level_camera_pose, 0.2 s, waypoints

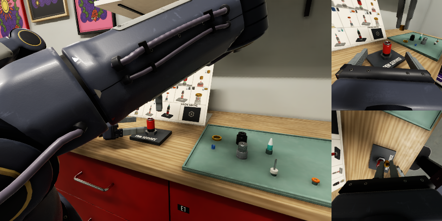R -27 155 573, 0 100 0, -4 0 -100, 15. L -114 225 584, 92 9 39, 39 0 -92, 110. Base. Camera 288, -1 29 96, 100 3 0
R493539393500600500496500400015 L471556396592509539539500408110 B500500500

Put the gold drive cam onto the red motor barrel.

R488539398500600500514500401012
